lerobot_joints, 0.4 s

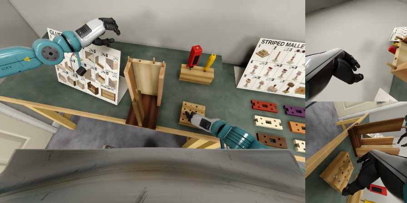R joints -18 47 -31 123 -1 -30 -21, 326 -215 889, 60 -23 -77, 36 93 0, 65, tips 15 -7 124, 15 103 125, 7 44 74. L joints 71 59 -89 106 -83 -9 144, 551 147 1149, 64 -42 -65, -33 62 -72, 21, tips 15 -29 124, 21 -65 126, 4 -65 126. Torso joints 441. Base. Head 0 62. Camera 95 0 1478, 47 0 -88, 0 -100 0
{"right_j1.pos": -17.7, "right_j2.pos": 47.0, "right_j3.pos": -30.7, "right_j4.pos": 122.8, "right_j5.pos": -1.0, "right_j6.pos": -30.1, "right_j7.pos": -21.5, "right_grip.pos": 68, "right_thumb_x.pos": 15.2, "right_thumb_y.pos": -7.2, "right_thumb_z.pos": 124.1, "right_index_x.pos": 15.3, "right_index_y.pos": 102.7, "right_index_z.pos": 124.7, "right_middle_x.pos": 6.7, "right_middle_y.pos": 43.6, "right_middle_z.pos": 73.9, "left_j1.pos": 71.5, "left_j2.pos": 59.2, "left_j3.pos": -88.9, "left_j4.pos": 105.7, "left_j5.pos": -83.4, "left_j6.pos": -8.9, "left_j7.pos": 143.8, "left_grip.pos": 22, "left_thumb_x.pos": 14.9, "left_thumb_y.pos": -29.0, "left_thumb_z.pos": 124.4, "left_index_x.pos": 21.0, "left_index_y.pos": -64.6, "left_index_z.pos": 125.6, "left_middle_x.pos": 4.1, "left_middle_y.pos": -64.9, "left_middle_z.pos": 125.7, "t1.pos": 441.0, "forward.pos": 0.0, "left.pos": 0.0, "turn_left.pos": 0.0, "pan.pos": 0.0, "tilt.pos": 62.1}

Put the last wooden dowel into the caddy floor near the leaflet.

{"right_j1.pos": -18.6, "right_j2.pos": 45.9, "right_j3.pos": -30.7, "right_j4.pos": 121.5, "right_j5.pos": -2.3, "right_j6.pos": -28.8, "right_j7.pos": -21.6, "right_grip.pos": 39, "right_thumb_x.pos": 15.3, "right_thumb_y.pos": 12.6, "right_thumb_z.pos": 124.8, "right_index_x.pos": 15.3, "right_index_y.pos": 82.6, "right_index_z.pos": 125.6, "right_middle_x.pos": 6.7, "right_middle_y.pos": 43.9, "right_middle_z.pos": 73.2, "left_j1.pos": 71.5, "left_j2.pos": 59.2, "left_j3.pos": -88.9, "left_j4.pos": 105.7, "left_j5.pos": -83.4, "left_j6.pos": -8.9, "left_j7.pos": 143.8, "left_grip.pos": 22, "left_thumb_x.pos": 14.7, "left_thumb_y.pos": -28.8, "left_thumb_z.pos": 124.4, "left_index_x.pos": 20.9, "left_index_y.pos": -64.7, "left_index_z.pos": 125.8, "left_middle_x.pos": 4.2, "left_middle_y.pos": -64.8, "left_middle_z.pos": 125.8, "t1.pos": 441.0, "forward.pos": 0.0, "left.pos": -0.1, "turn_left.pos": 0.0, "pan.pos": 0.1, "tilt.pos": 62.0}
